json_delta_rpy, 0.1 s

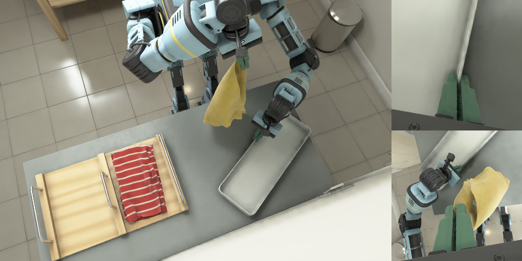R 444 -47 488, 26 25 -93, 0 -97 -26, 2. L 550 63 29, 18 -30 -94, -86 -52 0, 3. Base. Camera 827 -370 1205, -32 16 -94, 35 93 4

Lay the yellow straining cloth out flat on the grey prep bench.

{"right": {"grip": 0.00}, "left": {"position": {"x": -5.6, "y": 3.9, "z": 0.0}, "rotation": {"roll": 0.0, "pitch": 0.0, "yaw": 2.7}}}
